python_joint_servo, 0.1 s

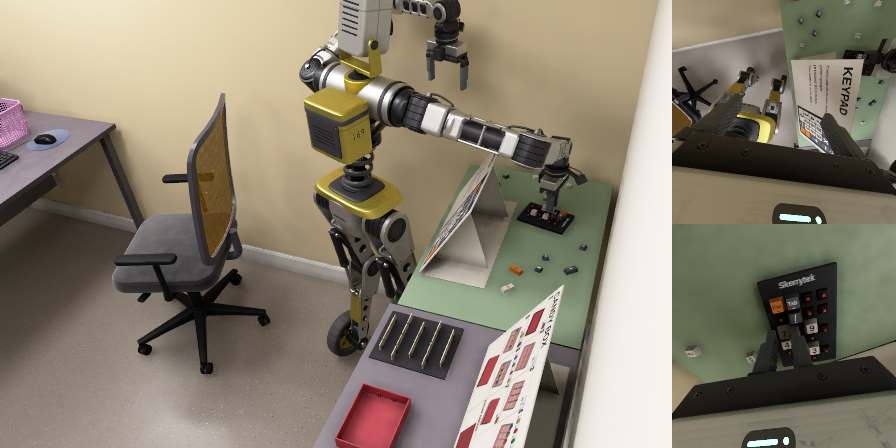R joints 58 76 -87 92 -99 63 -81, 376 -447 41, 0 0 -100, -99 -16 0, 19. L joints 125 -9 -82 86 125 -93 99, 260 -131 422, 0 0 -100, 0 -100 0, 110. Torso joints 478. Base. Camera -1010 -1199 1197, 47 64 -61, 74 -66 -12
right.servo_j([1.012, 1.328, -1.510, 1.605, -1.731, 1.095, -1.419])
right.gripper.move(0.019)
left.servo_j([2.188, -0.159, -1.436, 1.497, 2.177, -1.632, 1.719])
left.gripper.move(0.110)
torso.move(0.478)
base.move(0.000, 0.000, 0.000)

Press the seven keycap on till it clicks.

right.servo_j([1.023, 1.339, -1.501, 1.620, -1.727, 1.115, -1.418])
left.servo_j([2.187, -0.160, -1.436, 1.496, 2.176, -1.632, 1.719])
